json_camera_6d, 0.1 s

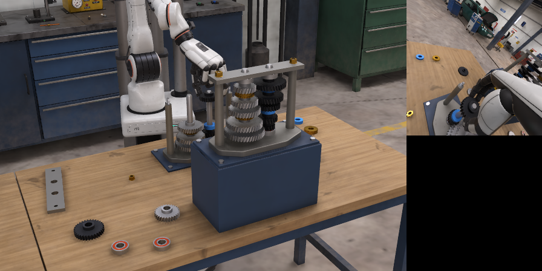R 22 -147 1848, 2 90 42, 87 19 -45, 55, tips 22 26 177, 34 102 178, 9 102 178, -14 61 79, -31 59 72. Base. Camera 1676, -2 -90 -43
{"arm": {"position": [0.022, -0.147, 1.848], "rotation": [0.492, -0.381, 0.783, 0.870, 0.190, -0.454], "gripper": 0.055, "thumb": [0.022, 0.026, 0.177], "index": [0.034, 0.102, 0.178], "middle": [0.009, 0.102, 0.178], "ring": [-0.014, 0.061, 0.079], "little": [-0.031, 0.059, 0.072]}, "base": [0.000, 0.000, 0.000]}

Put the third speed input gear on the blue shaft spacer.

{"arm": {"position": [0.022, -0.143, 1.850], "rotation": [0.492, -0.380, 0.783, 0.870, 0.190, -0.455], "gripper": 0.040, "thumb": [0.024, 0.054, 0.171], "index": [0.032, 0.087, 0.175], "middle": [0.008, 0.087, 0.173], "ring": [-0.015, 0.061, 0.079], "little": [-0.030, 0.059, 0.073]}, "base": [0.000, 0.000, 0.000]}
